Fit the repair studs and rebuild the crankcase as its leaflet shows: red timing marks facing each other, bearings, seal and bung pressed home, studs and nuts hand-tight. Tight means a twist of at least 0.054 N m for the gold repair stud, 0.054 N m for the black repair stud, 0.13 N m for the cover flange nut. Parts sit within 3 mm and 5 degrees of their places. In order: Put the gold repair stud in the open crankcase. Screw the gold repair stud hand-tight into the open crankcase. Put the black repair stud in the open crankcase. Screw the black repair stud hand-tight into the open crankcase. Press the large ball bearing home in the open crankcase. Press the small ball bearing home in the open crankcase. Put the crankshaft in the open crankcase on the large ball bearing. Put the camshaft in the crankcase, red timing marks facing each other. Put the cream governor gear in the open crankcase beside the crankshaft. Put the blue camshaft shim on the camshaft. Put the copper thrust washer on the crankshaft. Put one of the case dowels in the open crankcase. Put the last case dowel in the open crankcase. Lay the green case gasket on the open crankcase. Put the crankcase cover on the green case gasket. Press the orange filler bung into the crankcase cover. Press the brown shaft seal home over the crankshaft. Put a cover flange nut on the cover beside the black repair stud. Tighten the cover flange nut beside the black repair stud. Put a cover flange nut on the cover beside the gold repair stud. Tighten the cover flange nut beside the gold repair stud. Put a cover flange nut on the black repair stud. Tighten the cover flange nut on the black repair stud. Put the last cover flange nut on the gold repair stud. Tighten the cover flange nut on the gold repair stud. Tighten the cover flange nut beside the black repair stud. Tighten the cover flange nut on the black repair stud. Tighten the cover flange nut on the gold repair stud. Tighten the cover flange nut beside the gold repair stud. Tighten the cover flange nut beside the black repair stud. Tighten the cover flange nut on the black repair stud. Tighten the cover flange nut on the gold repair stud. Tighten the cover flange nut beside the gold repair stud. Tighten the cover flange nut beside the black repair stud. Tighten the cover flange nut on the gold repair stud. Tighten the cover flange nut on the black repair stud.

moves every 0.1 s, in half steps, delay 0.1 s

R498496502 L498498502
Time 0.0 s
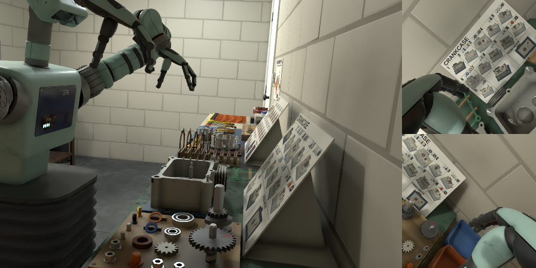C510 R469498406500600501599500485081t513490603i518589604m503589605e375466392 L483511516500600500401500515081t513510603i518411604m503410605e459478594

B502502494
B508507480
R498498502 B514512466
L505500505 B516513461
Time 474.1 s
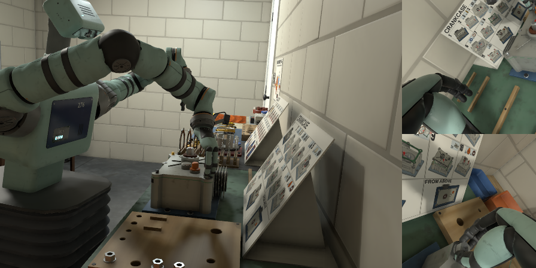C510 R510562473500600500519500402011t513528604i518551605m504552606e457491446 L495534573500600500410500544066t513500605i520421606m505422605e429516637

R494496500500494500500t500499500i500501500m500501500e497492508
R494496500500488500500t500499500i500502500m500502500e496494496
R496498498500456500500t500498500i500502500m500502500
R498496498500422500500t500497500i500502500m500502500
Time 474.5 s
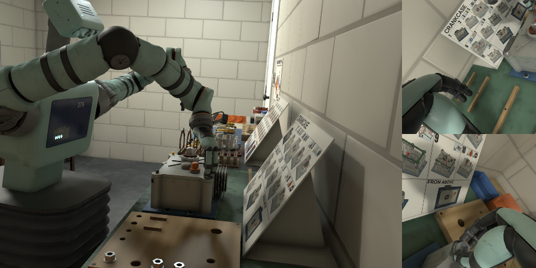C510 R510562473501600500525500403014t514527604i518553606m503553606e456489447 L495534573500600500410500544066t513500605i520421606m505422605e429516637

R496496498502404502500t500493500i499506500m500506500
R496498498502398502500t499493500
R498498498502396500500t499495500e488554389
R498496498502396500500i500502500
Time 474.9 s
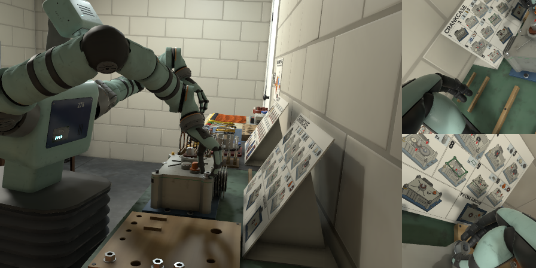C510 R510562473499600500580501440024t513521604i518558605m503558606e454492427 L495534573500600500410500544066t513500605i520421606m505422605e429516637

R498496498502396500500
R496498498502396500500
R496498496502396500500
R498498494502394500500
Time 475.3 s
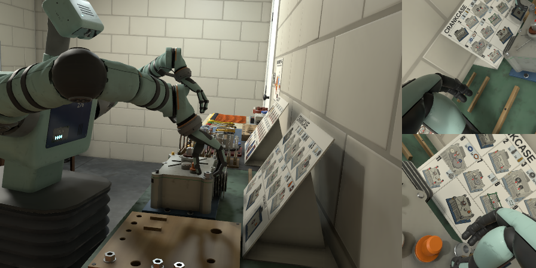C510 R509562473498600500599502516028t513519604i518560605m503560606e448505407 L495534573500600500410500544066t513500605i520421606m505422605e429516637

R500498494502396500500
R500498496504398500500
R500498498504396500500
R500498498502394502500
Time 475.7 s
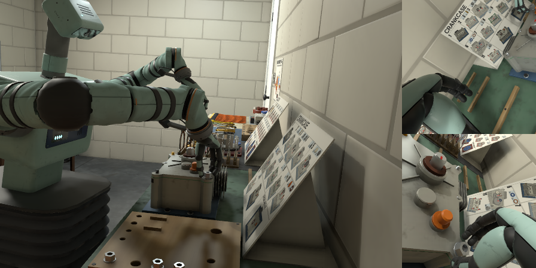C510 R509562472499600499558502582028t513519604i518560605m503560606e447517401 L495534573500600500410500544066t513500605i520421606m505422605e429516637

R498498500502394502500
R498498500502402502500
R498498500502440500500
R496496500500480500500
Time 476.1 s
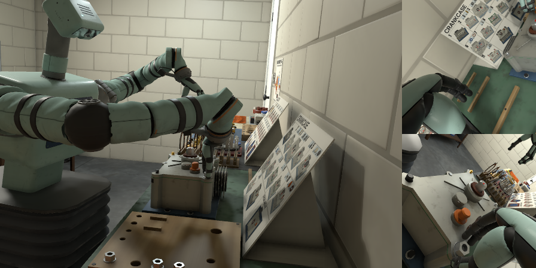C510 R510562472499600499484500599028t513519604i518560605m503560606e455525412 L495534573500600500410500544066t513500605i520421606m505422605e429516637

hold
hold
hold
R498498500
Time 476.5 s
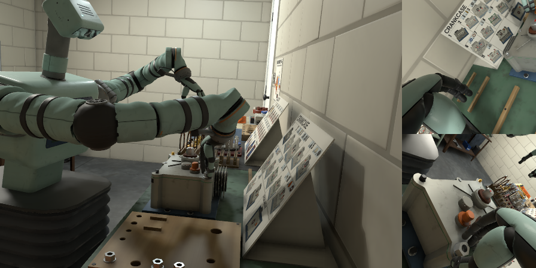C510 R510562472499600499475500597028t513519604i518560606m503560606e456525414 L495534573500600500410500544066t513500605i520421606m505422605e429516637

Rt500505500i500494500m500494499
hold
Rt500505500i500494500m500494500
Rt500504500i500494500m500495500
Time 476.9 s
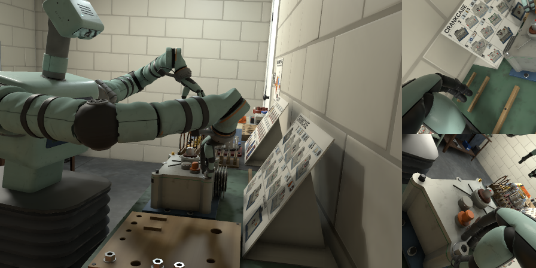C510 R510562472499600499475501597021t513522604i518556606m503556605e456525414 L495534573500600500410500544066t513500605i520421606m505422605e429516637

Rt500503500i500494500m500495500
Rt500504500m500495500
R498498498500520500500t500499500i500499499m500495500
R498498498500558500500t500503499i500496498m500499499
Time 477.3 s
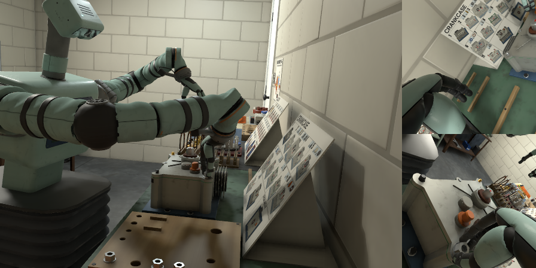C510 R510562472499600499475500597014t513525605i518551606m503551606e456525414 L495534573500600500410500544066t513500605i520421606m505422605e429516637

R496498498500584500500t501508498i499493498m500499499
R496498496500592498500t501513496i499490497m500498498e464468444
R496496498500594498500t502513496m500497498
R498496500502592498500i499490497
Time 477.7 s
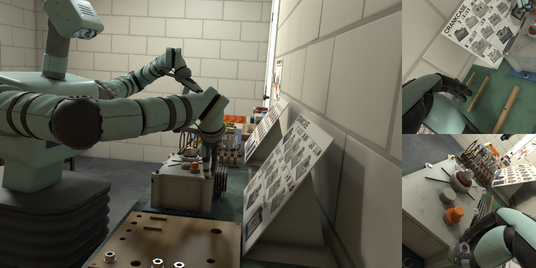C510 R510563473499600499530502595012t512526604i518550606m503550605e449522403 L495534573500600500410500544066t513500605i520421606m505422605e429516637

R498496500502592498500t504511497m501496498
R496496500502594500500
R496496500500592500500
R496496500500592498500
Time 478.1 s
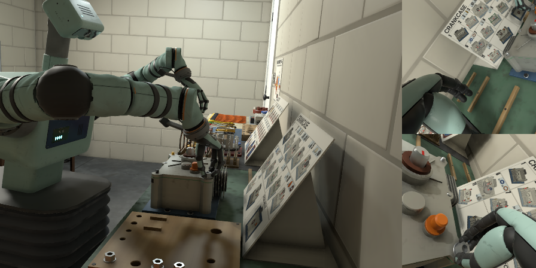C510 R510562473499600500585501552012t511526604i518550606m503551605e446509402 L495534573500600500410500544066t513500605i520421606m505422605e429516637

R496496500500572498500
R496496500500534498500
hold
hold
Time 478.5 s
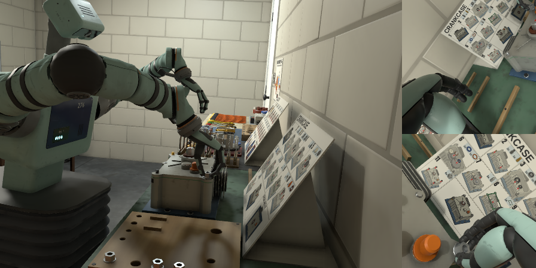C510 R510562473500600501600500505012t511526604i518550606m504551605e449501408 L495534573500600500410500544066t513500605i520421606m505422605e429516637

hold
Rt503506498i500495498m500498499
R496496500500498500500t499500500i500499500m499500500
R496496500500496500500t500499500i500501500m500501500
R496498500500488500500t500498500i500502500m500502500
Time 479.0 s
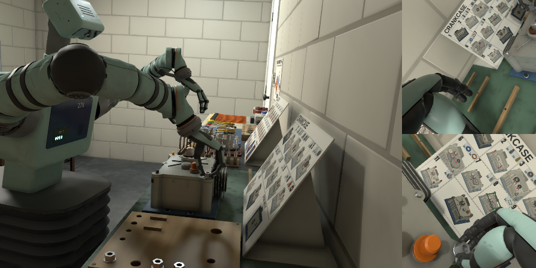C510 R510562473500600501600500506013t510525604i518551606m503551605e449501408 L495534573500600500410500544066t513500605i520421606m505422605e429516637

R496498498500460500500t501498500i500502500m501503500
R496498498500430502500t501497500i500502500m500503500
R496498496500416502500t501494500i500509499m500507500
R498498496500410500500t501496500i500507499
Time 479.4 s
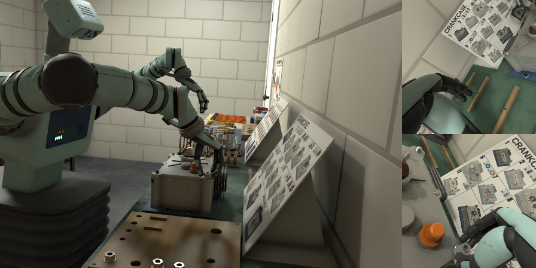C510 R509563473498600500590502543019t511523604i518554606m504555605e447505404 L495534573500600500410500544066t513500605i520421606m505422605e429516637

R498498496502408500500t501497500
R498498498502406500500i500501500m500501500
R498498498502406500500
R498498498502414500500
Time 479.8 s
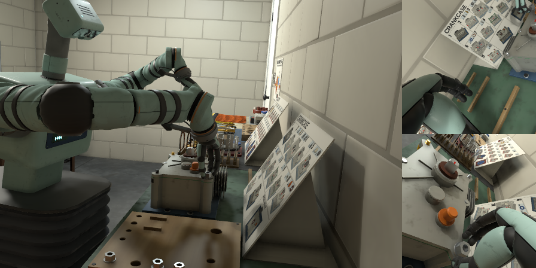C510 R509563472499600499541501591028t512519604i518560605m503560605e447517401 L495534573500600500410500544066t513500605i520421606m505422605e429516637

R498496498502446500500t501500500
hold
hold
hold
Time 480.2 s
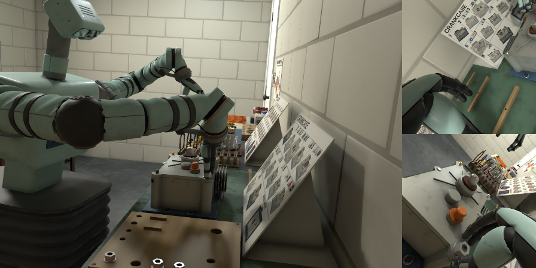C510 R509562472499600500510500600028t513519604i518560605m503560605e451523406 L495534573500600500410500544066t513500605i520421606m505422605e429516637

R498498500500500500500
R498498500
Rt500504500i500495500m500495500
hold
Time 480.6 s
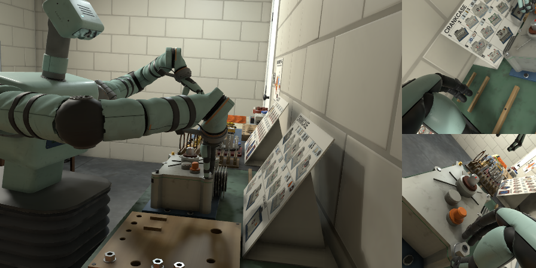C510 R509563473499600500510500600028t513519604i518560605m503559605e451523406 L495534573500600500410500544066t513500605i520421606m505422605e429516637

Ri500494500m500495500
Rt500503500i500494500m500495500
Rt500503500i500494500m500495500
Ri500494500m500495500
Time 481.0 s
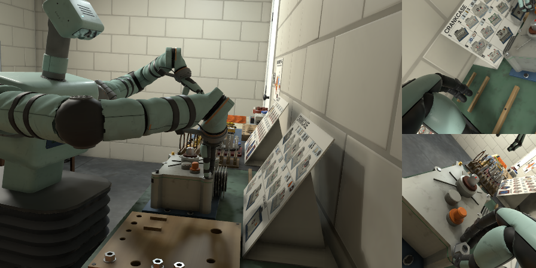C510 R509562473499600500510500600016t513524604i518552606m503552605e451523406 L495534573500600500410500544066t513500605i520421606m505422605e429516637

Rt500503501i500499500m500495500
Rt500501500i500497499m500499499
Rt500506499i499494498m500498499
Rt500508497i499492497m500498498
R498498498500522500500
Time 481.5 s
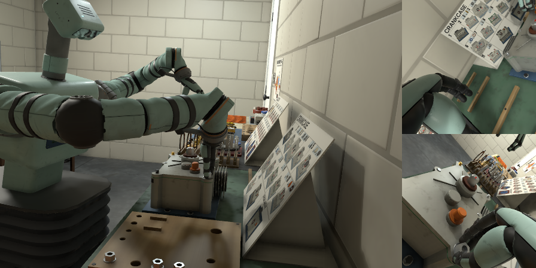C510 R509562473499600500510500600013t513525605i518550606m503551606e451523406 L495534573500600500410500544066t513500605i520421606m505422605e429516637

R500498498498560500500t501508497m500497498
R500498498498584500500t501509497i500493498m500497499
R498496498500592498500t501510497i500492497
R498496498502592498500
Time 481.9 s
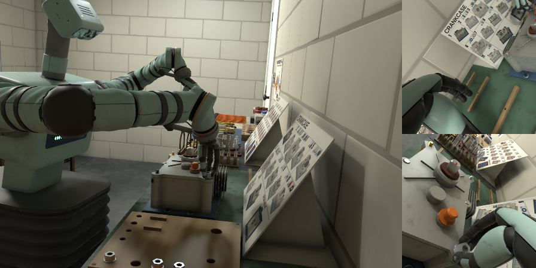C510 R510563473499600499554502584012t513526604i518550605m503550605e448518402 L495534573500600500410500544066t513500605i520421606m505422605e429516637

R498496498502592500500i499492497m501496498
R498496498502572498500
R498496500500534498500
hold
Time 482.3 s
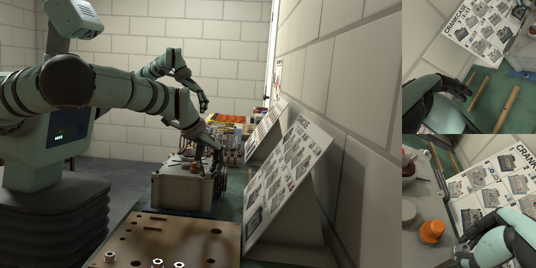C510 R510563473500600501591500541011t513526604i518549605m504551605e446506403 L495534573500600500410500544066t513500605i520421606m505422605e429516637

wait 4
R496496496
hold
hold
Rt500505499i500497499m500498499
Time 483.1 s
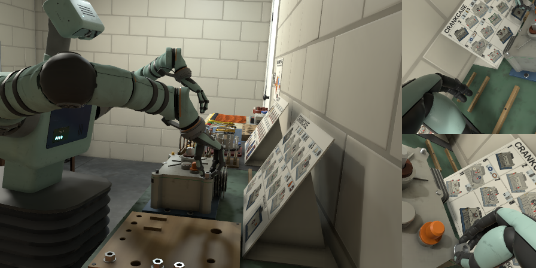C510 R510563473499600500592501540011t513526604i518549605m504551605e446505403 L495534573500600500410500544066t513500605i520421606m505422605e429516637

R496496496500498500500t500501500i500500501m500500501
R496496496500496500500t500499500i500501500m500501500
R496496498500488500500t500498500i500501500m500502500
R496498498500454500500t500497500i500501499m500502499
R496498498500420500500t500497500i500502499m500503499
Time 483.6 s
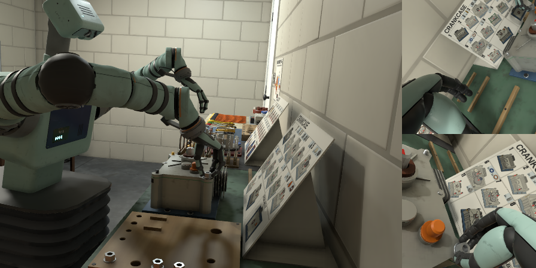C510 R509562473499600500590501544014t513525604i518551606m504553605e446506403 L495534573500600500410500544066t513500605i520421606m505422605e429516637

R498498496502402500500t500495500i500508499m500506500
R498498498502396500500i499508500
R498496498502394500500
R498496500500392502500
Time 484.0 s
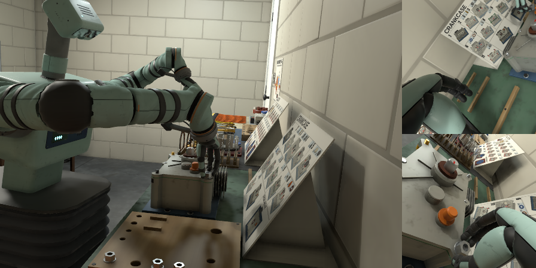C510 R509563472499600499541501591024t513521604i518557605m504558605e448518402 L495534573500600500410500544066t513500605i520421606m505422605e429516637

R498498502500392502500m500501500
R498498500502400500500e547534595
R496498500502438500500
R496500498500478500500
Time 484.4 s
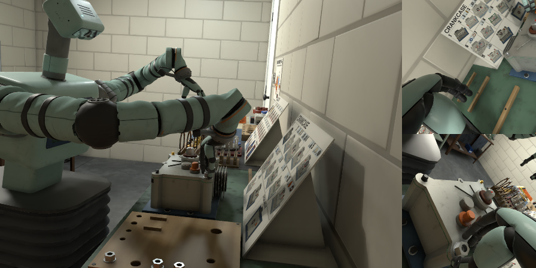C510 R510562472499600500464500593028t513519604i518560605m504560605e457526417 L495534573500600500410500544066t513500605i520421606m505422605e429516637

R496498496498496500500
R496496498
Rt500501501i500498500m500497500
Rt500504501i500495500m500495500
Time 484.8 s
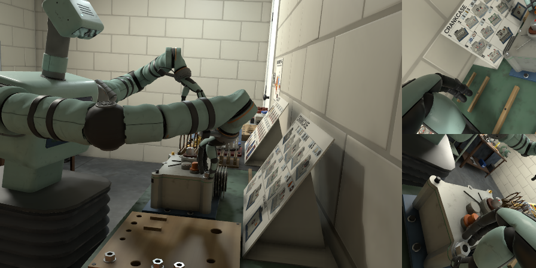C510 R509562472499600500455500589028t513519604i518560605m504560605e459527420 L495534573500600500410500544066t513500605i520421606m505422605e429516637

hold
Rt500505500i500495500m500495500
Rt500505500i500495500m500495500
Rt500506500i500495500m500495500
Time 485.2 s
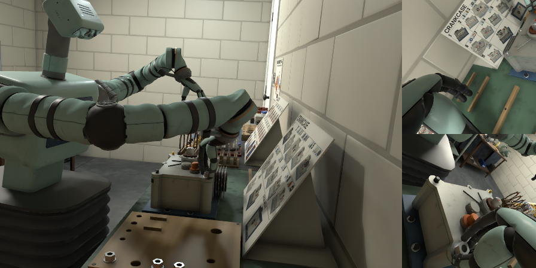C510 R510562472499600499455500589018t513524605i517554605m504554605e459526420 L495534573500600500410500544066t513500605i520421606m505422605e429516637

Rt500501500i500495500m500495500
Ri500499500m500495500
Rt500505498i500498499m500499499
Rt501511497i500496498m500499498
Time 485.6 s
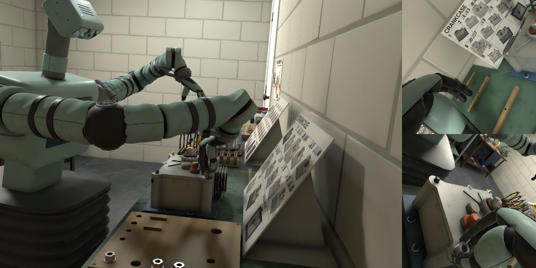C510 R510562472499600500455500589014t513524605i518551606m503550606e459526421 L495534573500600500410500544066t513500605i520421606m505422605e429516637

Rt501516496i500493498m500498498
Rt502515496i500492498m500496499
R496496500500508500500m500495498
R494498500500546500500i499492497
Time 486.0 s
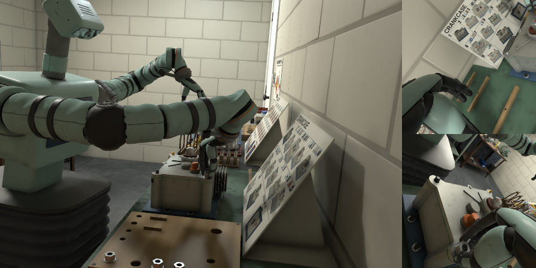C510 R510562472499600500455500589012t512527605i518551605m503551605e459526420 L495534573500600500410500544066t513500605i520421606m505422605e429516637

R494498500500586500500
R494496498500604498500
R496496498500608498500
R496498500502608500500
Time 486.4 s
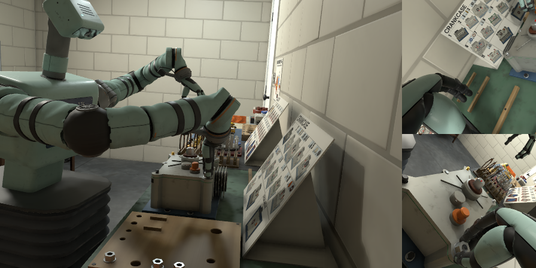C510 R510563472499600499508501600012t511526605i518550605m503551605e452527407 L495534573500600500410500544066t513500605i520421606m505422605e429516637

R496496500502608498500
R496496500500608498500
R496496500502608500500
R496496500502606500500
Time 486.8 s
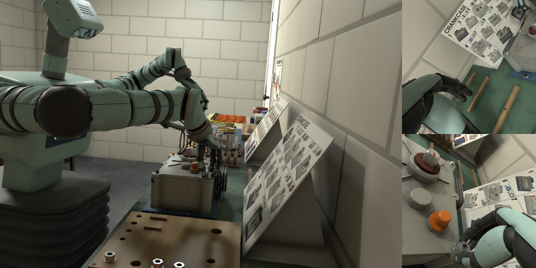C510 R510563473499600499579502561012t511527605i518551605m503551605e446516400 L495534573500600500410500544066t513500605i520421606m505422605e429516637

R498496502500608498500
R498496502500608498500
R498496500498608498500
R498496500498608498500t505512496
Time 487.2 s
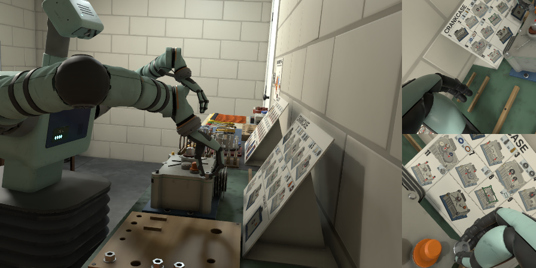C510 R510563473499600501599501484011t511527605i518551605m503551605e451504411 L495534573500600500410500544066t513500605i520421606m505422605e429516637

R500496500498600498500
R498496500498562498500
R498496498498522498500
hold
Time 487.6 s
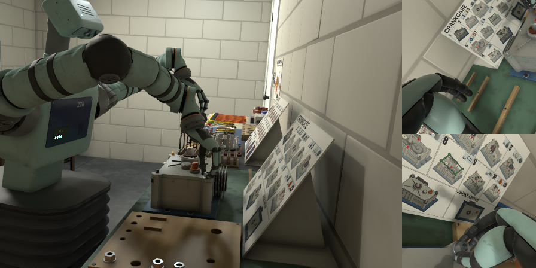C510 R510563473500600501567500426011t512527604i518551605m503551605e456495429 L495534573500600500410500544066t513500605i520421606m505422605e429516637

hold
Rt502510497i500493498m501496498
R500496500500498500500t500503499i500498499m500499499
R500496500500496500500t500499500i500501500m500501500
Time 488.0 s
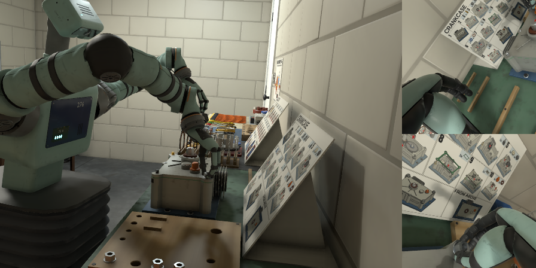C510 R510563473501600500566500425011t513527604i518551605m503551605e456495430 L495534573500600500410500544066t513500605i520421606m505422605e429516637

R498496500500488500500t500499500i500502500m500502500
R498496500500454502500t500498500i500502500m500503500
R496498500502418502500t500498500i500502500m500503500
R494498498502402500500t500495500i500505500m500506500
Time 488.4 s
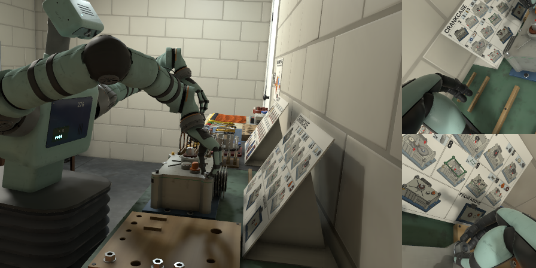C510 R510563473499600500578500437015t512525605i518554605m503553605e455497426 L495534573500600500410500544066t513500605i520421606m505422605e429516637

R494498496502396500500t500494500i500506500m500507500
R496498496502392500500i500504500
R498498498502392500500m500502500
R498498498502392500500
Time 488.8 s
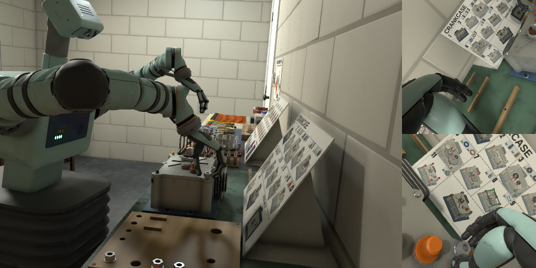C510 R509563473499600500599501511027t512520605i518559605m503560605e449509406 L495534573500600500410500544066t513500605i520421606m505422605e429516637

R498498498502392500500
R498498496504394500500
R498498496504394502500
R498498498502392502500
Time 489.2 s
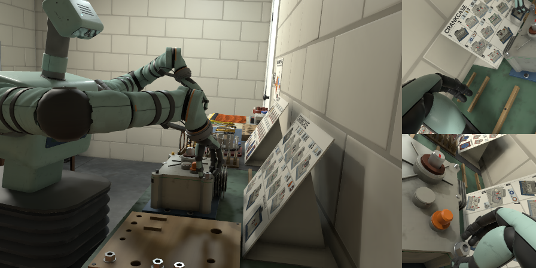C510 R509563472499600499560502580028t512519605i518559605m503560605e447520400 L495534573500600500410500544066t513500605i520421606m505422605e429516637

R498498500502392502500
R498496500502392502500
R496496502502398502500
R496496502500436500500
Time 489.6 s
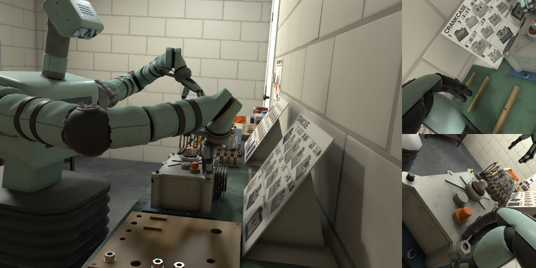C510 R510563472499600499482500598028t512519605i518559605m503560605e455527412 L495534573500600500410500544066t513500605i520421606m505422605e429516637

hold
hold
hold
Rt501504500i500497500m500497500
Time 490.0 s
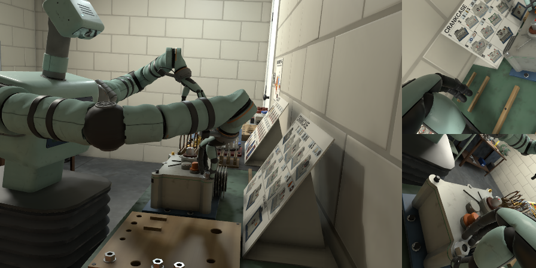C510 R510563472500600500456500590028t512519605i518559605m503560605e458527420 L495534573500600500410500544066t513500605i520421606m505422605e429516637

Rt501506500i500495500m500495500
hold
Rt500505500i500495500m500495500
Rt500504500i500495500m500495500
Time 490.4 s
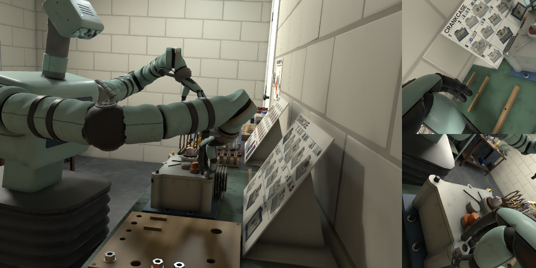C510 R510563472500600499456501590020t513523605i518555605m503556605e458527420 L495534573500600500410500544066t513500605i520421606m505422605e429516637

Rt500505500i500495500m500495500
Rt500499500i500495500m500495500
Rt500502500i500498500m501500500
Rt500507498i499496499m501499499
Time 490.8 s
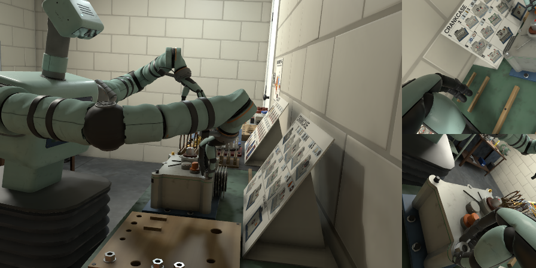C510 R510563472500600499456500590014t513525605i518551606m503551606e458527420 L495534573500600500410500544066t513500605i520421606m505422605e429516637

Rt501513496i499494497m501498498
R498498498500508500500t501515495i499492497m500496498
R496498500500548500500t500511496i500493497
R496498500500590500500t500508498i500495499m500496499
R496498498500610500500t500509498
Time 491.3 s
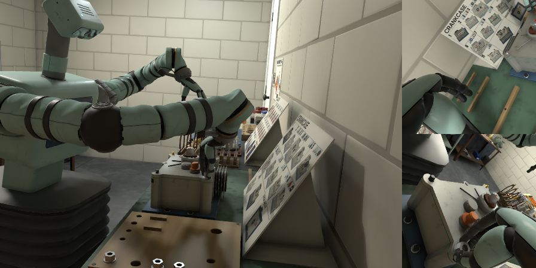C510 R509563472499600499471501596012t513527604i518550605m503552605e456527416 L495534573500600500410500544066t513500605i520421606m505422605e429516637

R498498498500614498500t501510497i499495498e457486431
R498498498502614498500t501511497i499494498m500494498
R498498500502612498500i499493497m500494497
R500498500502612500500
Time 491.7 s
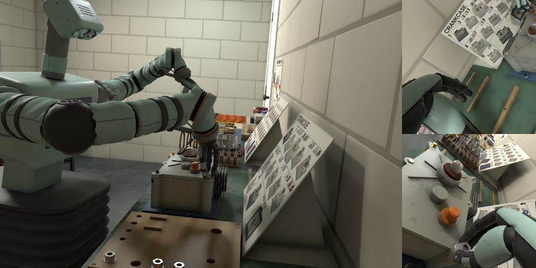C510 R509563473499600499553502585011t513528604i518550605m503552606e447523401 L495534573500600500410500544066t513500605i520421606m505422605e429516637

R500498498502614500500t502511496
R498498498500614498500
R498498498498614498500
R498496498498614500500
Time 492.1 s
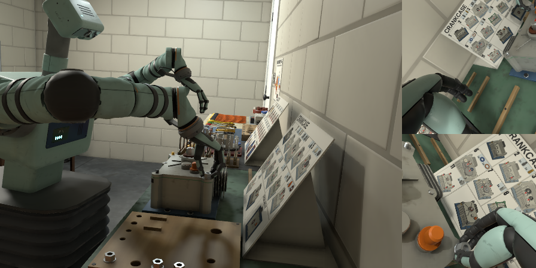C510 R510563473499600501599501514011t513528604i518551605m503552605e449510405 L495534573500600500410500544066t513500605i520421606m505422605e429516637

R498496498498606498500
R498496498498566498500t499510497
hold
R496494496498504500500t500508498i500494498
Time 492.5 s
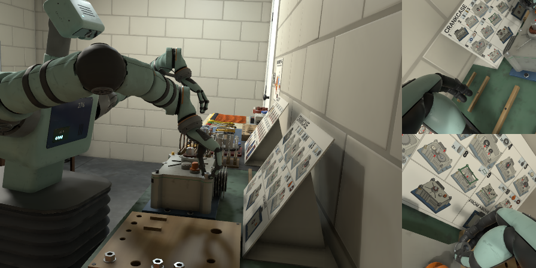C510 R510563473500600501584500446011t514528604i518550605m503552605e455500421 L495534573500600500410500544066t513500605i520421606m505422605e429516637

Rt500509498i500493498
Rt500510497
Rt500508497i499495498m500495498
Rt500503499i499499499m500498499
Rt500499500i500501500m500501500
